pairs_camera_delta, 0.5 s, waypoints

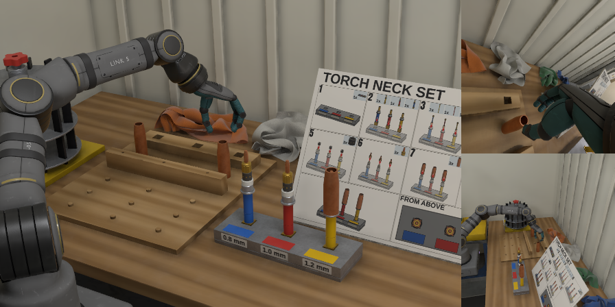R -19 -57 1601, 5 89 45, 99 -12 12, 37, tips 13 15 105, 18 64 106, 3 64 105. Base. Camera 792, -5 -89 -45

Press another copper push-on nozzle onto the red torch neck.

position x=+3 y=+55 z=+27 rotation rx=-0.5 ry=+0.0 rz=+0.1 thumb thumb_x=+0 thumb_y=+0 thumb_z=+0 index index_x=+0 index_y=+0 index_z=+0 middle middle_x=+0 middle_y=+0 middle_z=+0 | base forward=+0 left=+0 turn_left=+0.0
